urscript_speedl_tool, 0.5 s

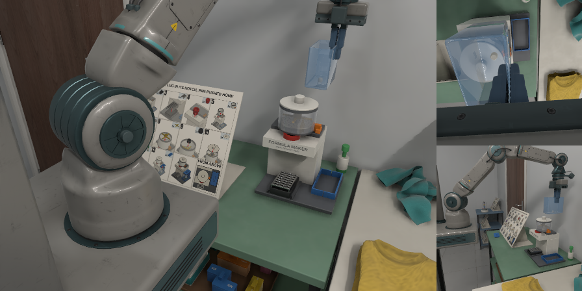R 291 205 866, 0 100 0, 89 0 -46, 2. Base. Camera 582, 0 47 88, 100 0 0

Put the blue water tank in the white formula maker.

speedl(in_tool([-0.053, 0.137, 0.115, 0.00, 0.00, 0.00]), a=5)
rq_move(255)
set_base([0.000, 0.000, 0.000])
